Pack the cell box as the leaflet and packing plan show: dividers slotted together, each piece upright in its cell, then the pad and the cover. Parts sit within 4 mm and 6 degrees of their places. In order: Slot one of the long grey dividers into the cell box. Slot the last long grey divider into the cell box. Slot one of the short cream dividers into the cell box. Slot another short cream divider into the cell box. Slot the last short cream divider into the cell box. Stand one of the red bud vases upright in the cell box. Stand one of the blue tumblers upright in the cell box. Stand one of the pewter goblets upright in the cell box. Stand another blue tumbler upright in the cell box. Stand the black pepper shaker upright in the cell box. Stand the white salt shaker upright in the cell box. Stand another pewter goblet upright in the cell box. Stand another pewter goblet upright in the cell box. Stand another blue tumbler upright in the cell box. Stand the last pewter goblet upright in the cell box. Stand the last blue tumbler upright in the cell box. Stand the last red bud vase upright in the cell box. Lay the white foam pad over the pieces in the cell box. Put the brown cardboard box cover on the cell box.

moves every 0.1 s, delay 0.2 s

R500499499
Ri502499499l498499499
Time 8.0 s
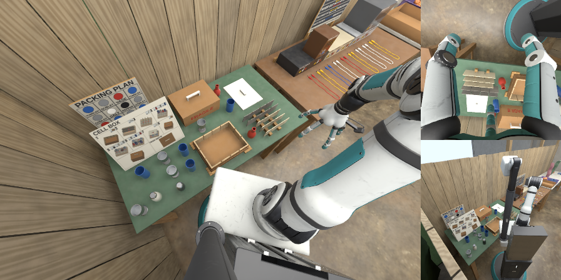C564 R624658341500600500403500525158t500410647i585472647m553573647r447573647l415472647e575531279

Ri510497495l490497495
Ri519494489l481494489
Ri518494489l482494489
Ri516495489l484495489
Ri512496491l488496491
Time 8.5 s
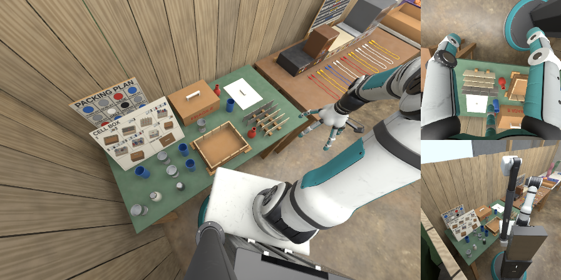C564 R624658341500600500403500525158t500410647i598468640m553573647r447573647l402468640e575531279

Ri507498494l493498494
Ri504499496l496499496
hold
R498502502500501500500t500504500m498497500r502497500
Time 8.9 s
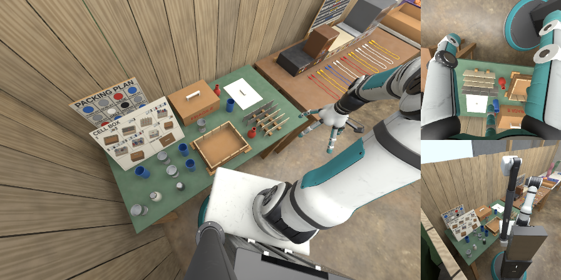C564 R624658341500600500403500525158t500410647i611464630m553573647r447573647l389464630e575531279

R496505508501503500500t500507500m496494500r504494500
R493509516501506500500t500510500m494492500r506492500
R489511522501508499500t500510500m494492500r506492500
R484515528501511499500t500509500m494492500r506492500
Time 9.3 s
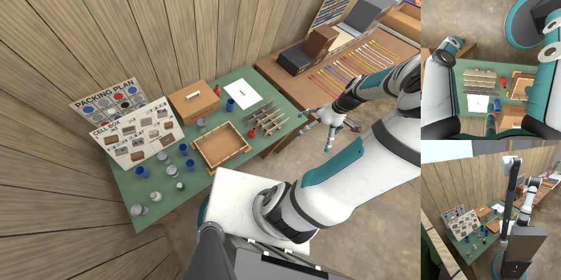C564 R623660344500600501404500528153t500415647i612464629m550568647r450568647l388464629e575532281

R481519533502513499500t500507500m494491500r506491500
R480521537502514499500t500505500m494491500r506491500
R481522540502514499500t500505500m494491500r506491500
R481522540502514499500t500506500m493491500r507491500
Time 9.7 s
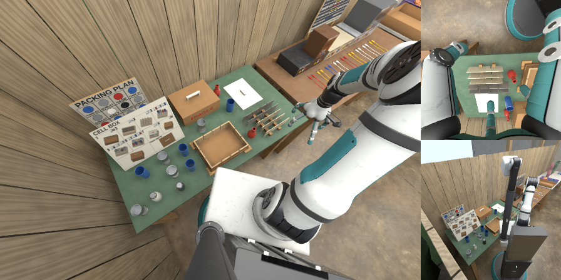C564 R617668357502600502410501544129t500427647i613464629m542558647r458558647l387464629e576536289

R480522539502513499500t500507500m493491500r507491500
R479522537502513499500t500508500m493491500r507491500
R479521537503514499500t500508500m493491500r507491500
R479521538503514499500t500508500m493491500r507491500
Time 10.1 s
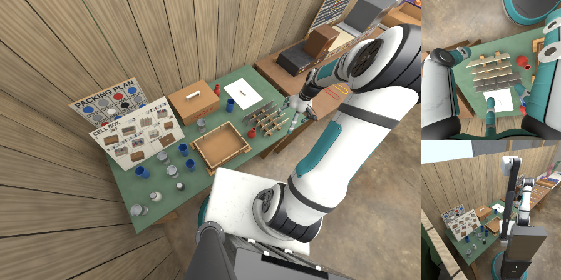C564 R608678374504600503421502561106t500434647i613464629m535547647r465547647l387464629e576543303

R479521539502514499500t500508500m493491500r507491500
R480521536502514500500t500509500m493490500r507490500
R483521532503514499500t500510500m493490500r507490500
R488525527502511499500t500510500m493490500r507490500
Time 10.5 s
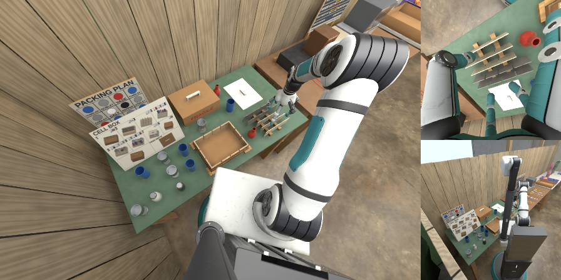C564 R599687391507600504436501577082t500444647i613464629m527537647r473537647l387464629e574554316

R491532524t500511500m493490500r507490500
R494534520t500511499m493490499r507490499
R496530514t500511499m493490499r507490499
R497523508t500511500m496495500r504495500
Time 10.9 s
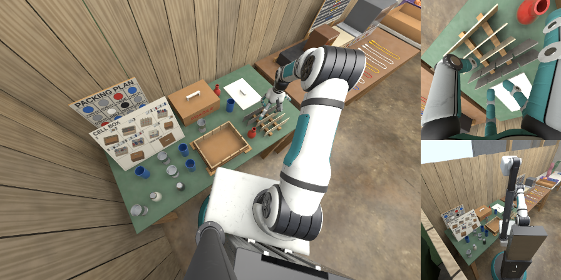C564 R594700403508600504446501584055t500457647i613464629m519526647r481526647l387464629e572566326

R498516505t500511500m497496500r503496500
R499508502t500511500m497496500r503496500
R500502500t500511500
Rt500504498m497496498r503496498
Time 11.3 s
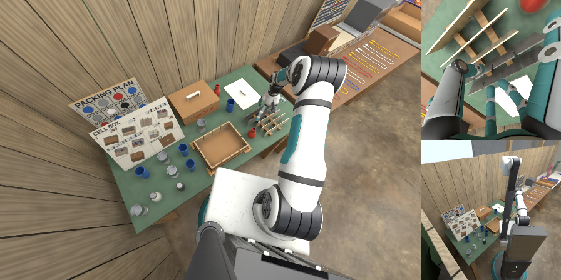C564 R593709407508600505446500584032t500472647i613464629m513518647r487518647l387464629e571577332

Rt500513493i498500502m492489493r508489493l502500502
Rt500502500i500500501m500500501r501500500l500500501
Rm502502502r498502502
Rt500497504
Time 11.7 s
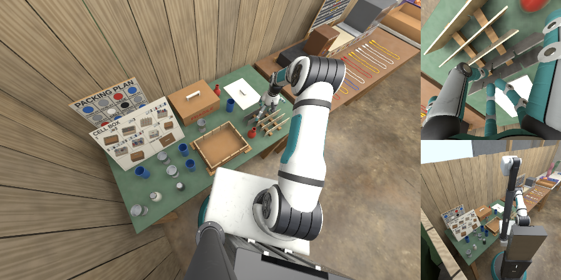C564 R593709408508600505446500584014t500482643i612464629m508511643r492511643l388464629e571577332

R501498498t500505497i498501502m497496497r503496498l502501502
Rt500501500i500500499m501501500r499501500l500500499
Ri500500499l500500499
hold
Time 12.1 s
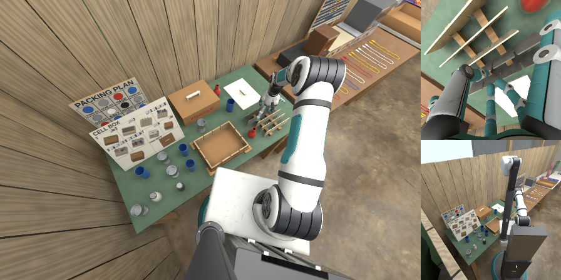C564 R593709407508600505446500584016t500483645i612464630m509512645r491512645l388464630e571577332

Rt500499501m501502501r499502501
R501500499t500501501m499499501r501499501
R501502499t500501500m499500500r501500500
R500503500t500509496i499500501m495494496r505494496l501500501
R500504501t500502500i501500500m499498500r501498500l499500500
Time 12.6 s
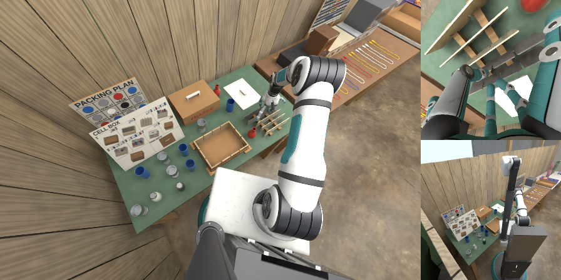C564 R593709407508600505446500584022t500481646i612464629m511515647r489515647l388464629e572577332

R500505501t500505498i500500501m497496498r503496498l500500501
R500505500t500509494i498501502m495492495r505492495l502501502
R500504500t500498501i499500501m501502501r499501501l501500501
R500504500m502503502
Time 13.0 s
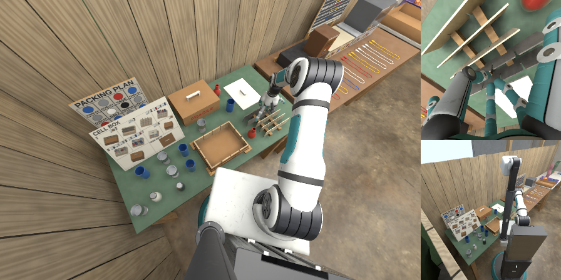C564 R593712408508600505446500584013t500486645i613463628m509512646r492512646l387463629e572579332

R501505500
R501505499
R501505499
R500504500
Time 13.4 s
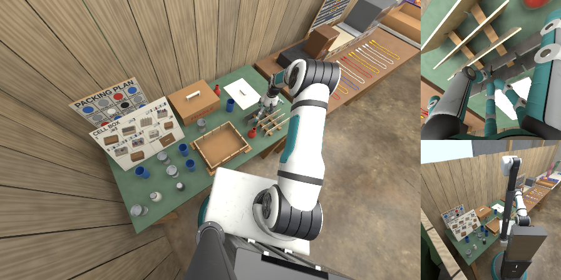C564 R592714409508600505446500584014t500485646i612463629m509512646r491512646l388463629e572581333

R500504500500501501500
R500504500
R501505500
R501505499
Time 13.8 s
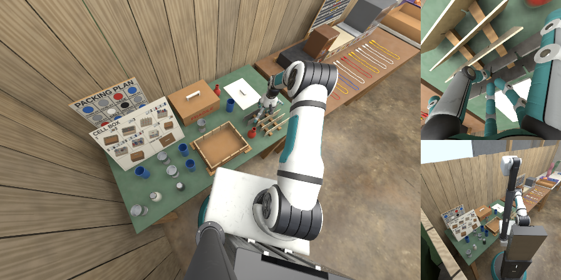C564 R592717409507600505447500584015t500484646i612463629m509512646r491512646l388463629e572583334

R500505499
R500505499
R500505499
R500505499
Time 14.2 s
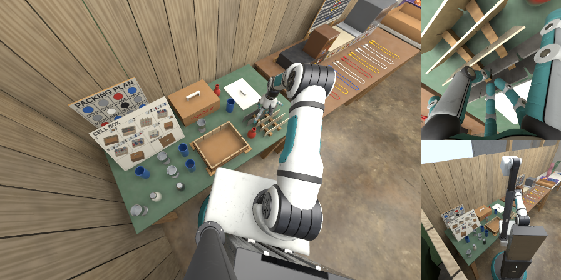C564 R592719409507600504447500585015t500484646i612463629m509512646r491512646l388463629e572585335

R500505500
R500505499
R500504499
R500504499
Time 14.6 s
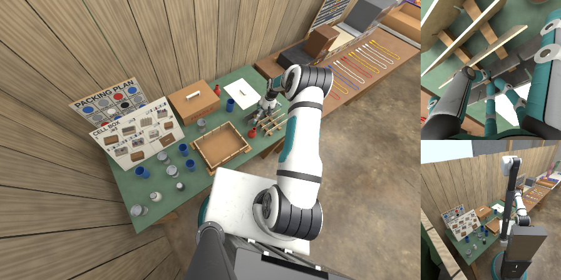C564 R592722409507600505447500585015t500484646i612463629m509512646r491512646l388463629e572587335

R501504499
hold
hold
hold
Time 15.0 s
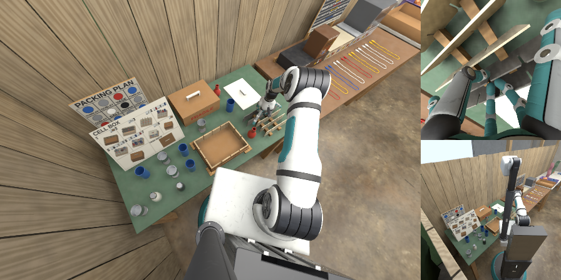C564 R592724409507600505447500585015t500484646i612463629m509512646r491512646l388463629e572589336

R501500498
R502502498t500501500r501499500
Rt500502499m499499500r501499499
Rt500509496i497501503m496494497r505494496l503501503
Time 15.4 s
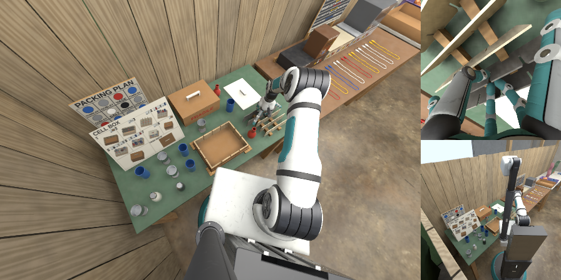C564 R592724409507600505447500585015t500484646i612463629m509512646r491512646l388463629e572589336

R501499499501499500500t500501500i500500499m499499500r501499500l500500499
Rt500504498i499501501m498497498r503496498l501501501
R500499498500500500500t500496503i501500499m501502502r498503502l499500499
Rt500501500m499499500r501499500
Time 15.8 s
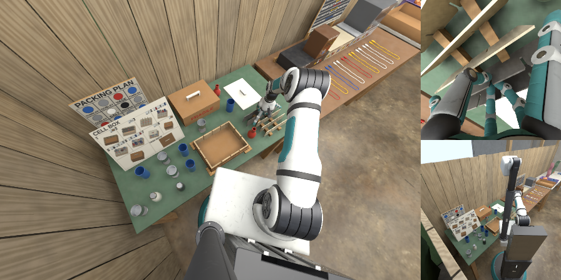C564 R593725409507600505446499584008t500489645i611464631m508510645r493510645l389464631e573589336

Rt500508495i501500499m495494496r505494496l499500499
Rt500501501i503499497m499500501r501499501l497499497
Rt500501502m498499501r501499501
Rt500503499i503499497m497497498r503497498l497499497
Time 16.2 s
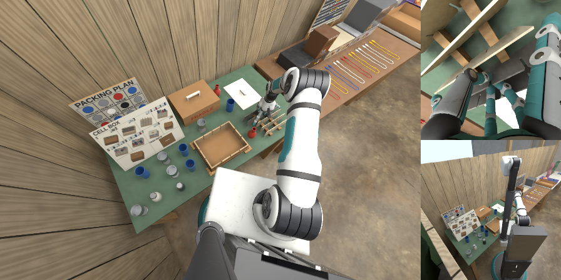C564 R592725409507600505446500584003t500491643i609465633m507508645r494508644l391465633e572589336

R501499499t500518488i499500500m489486489r511486489l501500500
Rt500527478i496501503m483478480r516479480l504501503
Rt500525480i495501504m484480482r516480482l505501504
Rt500524481i496501503l504501503
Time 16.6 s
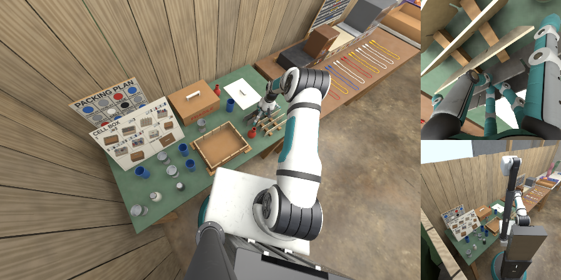C564 R593725409507600505446500584001t500493644i608465634m506507645r494507645l392465634e572589336

Ri498501502l502501502
Ri498501501l502501501
hold
hold
R501494499t500523482i496501502l504501502
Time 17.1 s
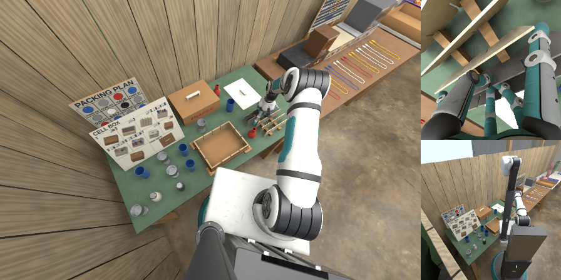C564 R593725409507600505446500584000t500494644i600468640m505506645r494506645l400468640e572589336

R501489499i494502503l506502503
R501483499
R500479499i494502503r516481482l506502503
R500472500i494502503l506502503
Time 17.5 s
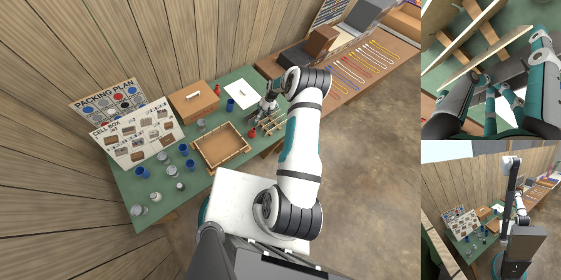C564 R593723409507600505446500584000t500493644i597469641m505506645r494506645l403469641e572588335

R500467500
R496465496
R489466491
R477475485
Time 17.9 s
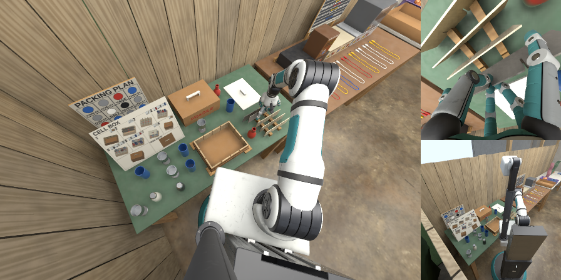C564 R593712409507600505446500584000t500493644i590471645m505506645r494506645l410471645e572580333

R466486480
R461495474
R461498471
R460499472
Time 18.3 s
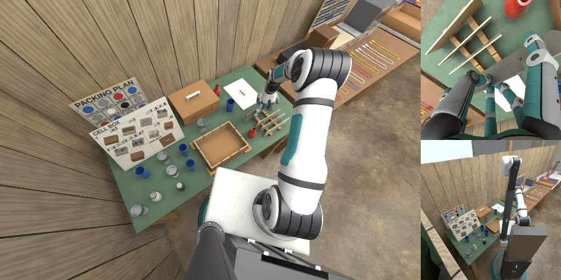C564 R581701403507600505446500584000t500494644i589471645m505506645r494506645l411471645e564566327

R459500474t500522483m485480481r516480481
R460500474
R461501473
R461500472
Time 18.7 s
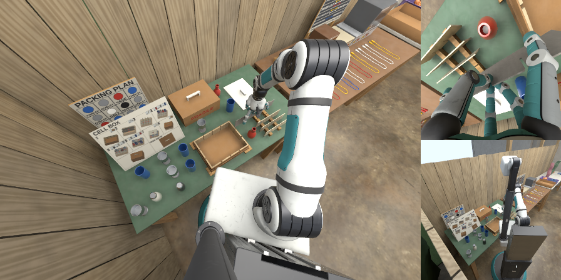C564 R565701393508600505446500584000t500493644i589471645m505506645r494506645l411471645e557560324

R461499472
R461499473
R460499474
R460500473
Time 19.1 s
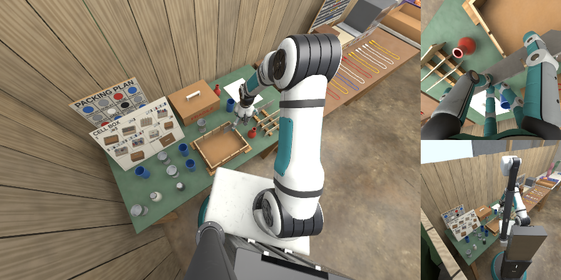C564 R548702381508600505446500584000t500493644i589471645m505506645r494506645l411471645e548555320

R460500473
R462499475
R466498478
R471498481
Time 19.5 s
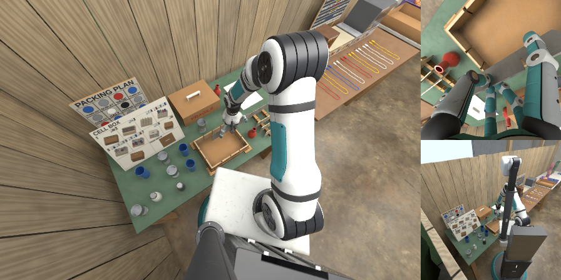C564 R531702370508600505446500584000t500493644i589471645m505506645r494506645l411471645e539552315

R476499482
R484505487
R492511492
R497511496
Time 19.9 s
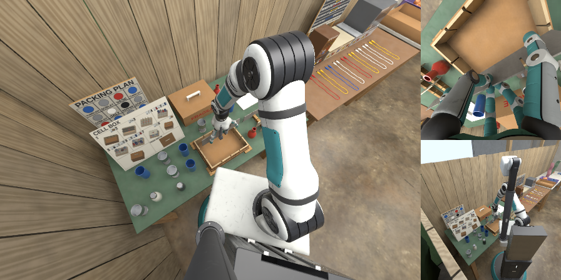C564 R517702362508600505446500584000t500493644i589471645m505506645r494506645l411471645e531551312

R499507498
Rt500521484m484480480r517480480
hold
hold
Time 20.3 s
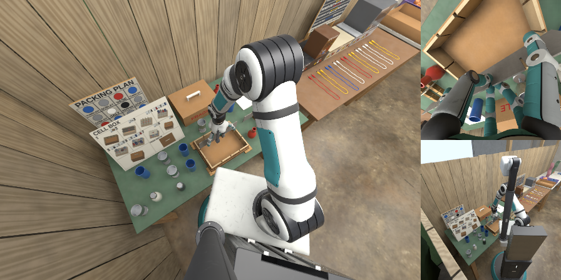C564 R515706360507600505446500584000t500493644i589471645m505506644r494506645l411471645e529553313

R501501498501500500500
R501504498
R501507497502500501500
R501508497503501502500
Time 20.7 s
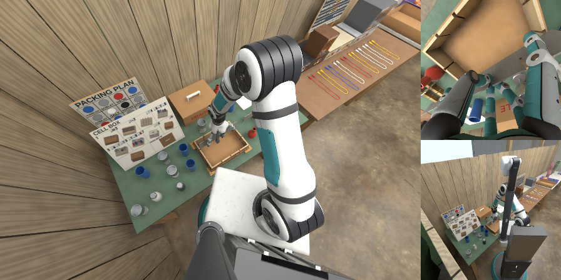C564 R515707360507600505446499584000t500493644i589471645m505506644r494506645l411471645e529554313

R501508497
R500506498502500501500
R500503499502500501500
R500501499
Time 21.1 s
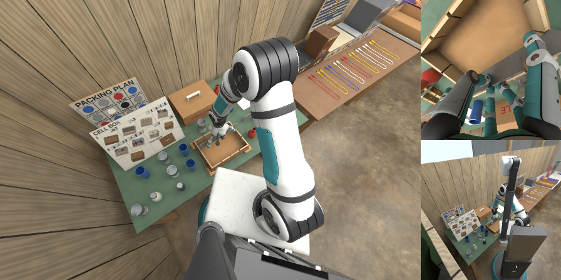C564 R515710360506600508447496585000t500493644i589471645m505506644r494506645l411471645e528555315

hold
hold
R501499499
hold
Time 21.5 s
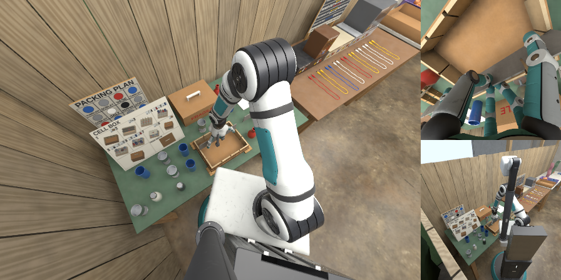C564 R514712360505599509447495585000t500493644i589471645m505506644r494506645l411471645e528556315

hold
R501499499
R502499500501501500500t500520485m483480480
hold
R501500499
R501501499
R501502499
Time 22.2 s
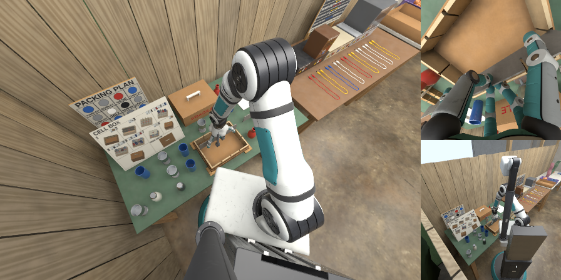C564 R515712360505599510448494585000t500493644i589471645m505505644r494506644l411471645e528556315

hold
R501501498
R501501498
R502501499
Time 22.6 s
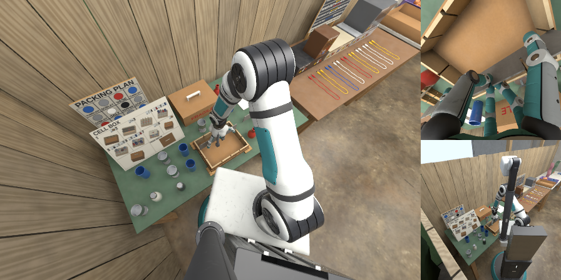C564 R515713360505599510448494585000t500493644i589471645m505505644r494506644l411471645e528557316

R502502499
R501502498t500515490i499500500m487485485r516484484l501500500
R501502499t499513492m489487488r516486486
R501502499t499512492m489488488r516487486
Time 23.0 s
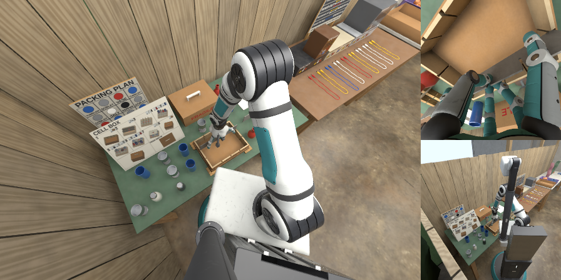C564 R515714360505599510448494585000t500493644i589471645m504504643r493504644l411471645e528557317

R501503499m491489491r515488487
R501504499t499516489i501500500m489487488r517486484l499500500
R501504500m490489489r512488489
R501503499t500516489m490491491r511491491
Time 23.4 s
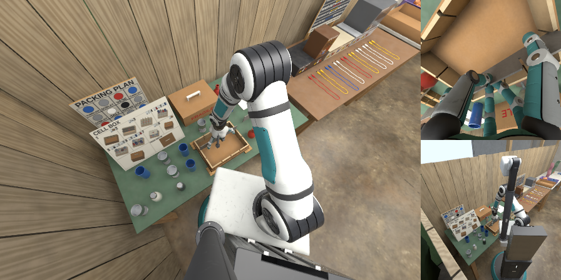C564 R515715360505599510448494585000t500494644i588471645m505503643r494503643l412471645e527558317

R501499499t500518486m489489489r512489489
Rt500519485m488488488r513487488
Rr513487487
hold
Rt500519485
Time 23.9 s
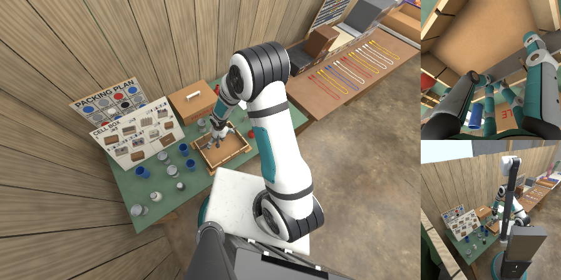C564 R515716360505599510448494585000t500495643i589471645m505502643r494503643l411471645e527559318

hold
Rt500521483m487486486r514486485
R501499500499500499500t500523481m486485484r515484484
R500499501497500498500
R499499501496500497500
R498499502496500497500
R498500501497500498500
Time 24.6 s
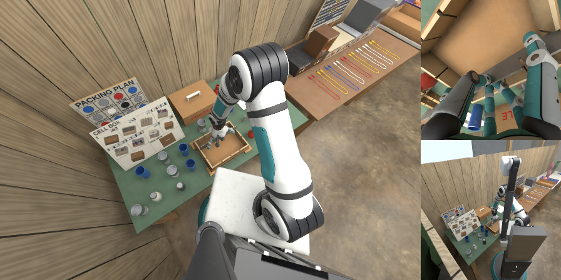C564 R515716360507599507448498585000t500495643i589471645m505502643r494502643l411471645e527560318

R499501500
R500502499r515485484
R500503499
R500504499
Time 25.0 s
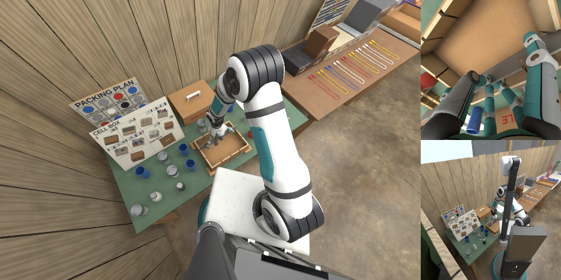C564 R514717361510599503448502585000t500495643i589471645m505502643r494502643l411471645e526561319

R500504499
R500504499
R501505500
R501505500
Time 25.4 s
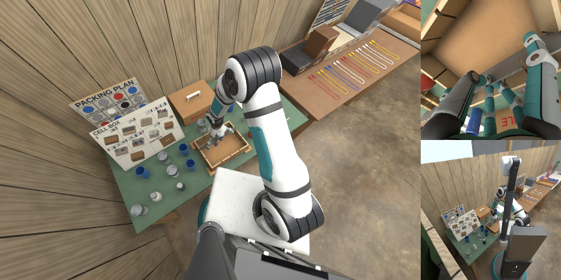C564 R514719361510599503448502585000t500495643i589471645m505502643r494502643l411471645e525563320

R500505500
R500505499
R501505499
R501504499
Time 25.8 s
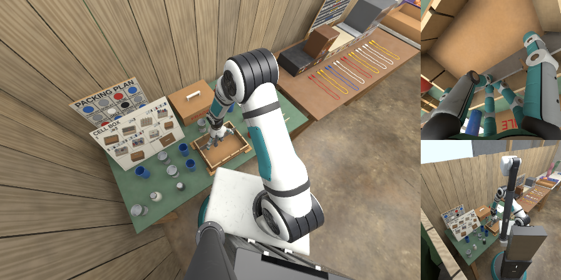C564 R514721361510599503448502585000t500495643i589471645m505502643r494502643l411471645e524565321

R501504500
R501503499
R501503499
R500502498
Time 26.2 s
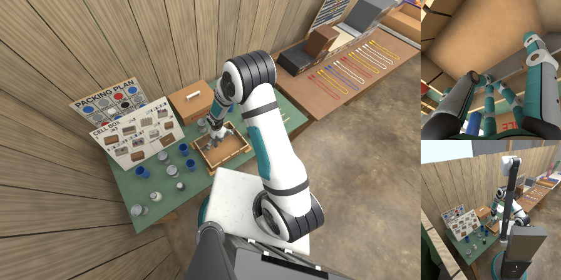C564 R514724361510599503448502585000t500495643i589471645m505502643r494502643l411471645e524567322

R500502498
R501502498
R501502498
hold
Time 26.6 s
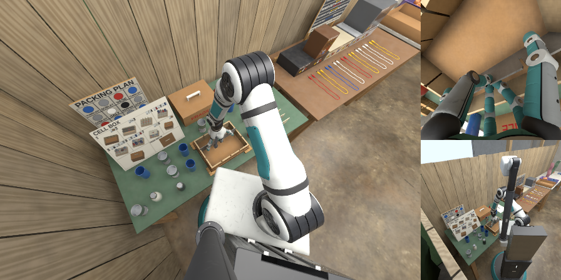C564 R514725361510599503448502585000t500495643i589471645m505502643r494502643l411471645e524568323

R501501499
R501501499
R501501499
R501501499
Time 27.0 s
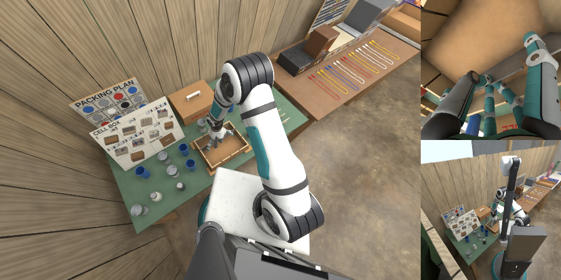C564 R514726361510599503448502585000t500495643i589471645m505502643r494502643l411471645e524569323

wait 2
R501501498t500515489m490490490r510489490
R502501497t500504498m498497498r503497498
Rt500499500m500501500r500501500
hold
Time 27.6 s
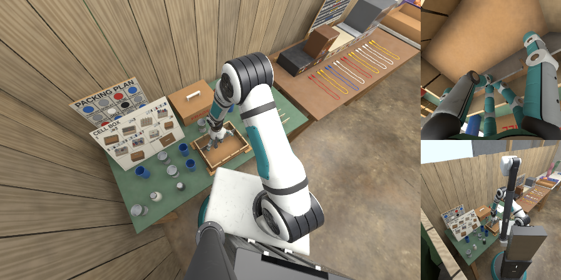C564 R514726361510599503448502585000t500495643i589471645m505502643r494502643l411471645e524569324

Rt500499500m500500499r500500499
Rt500498500m500500499r500500499
Rt500495500m501502499r498502499
R501500498t500490502i510497495m503506501r497506501l490497495
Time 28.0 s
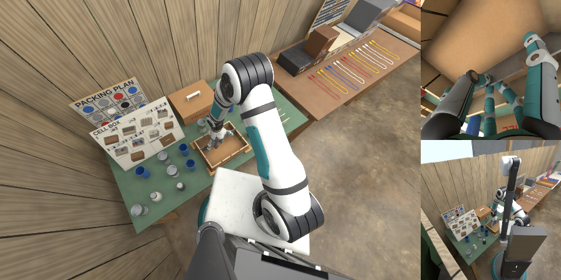C564 R515726361510599504448502585000t500494643i589471645m507505644r493505644l411471645e524569324

Rt500486504i513496492m503507502r497507502l487496492
Rt500486505i513496492r499506502l487496492
Rt500482506i513496491m503507502r497507502l487496491
R502500495t500479506i510497493m504507502r496507502l490497493
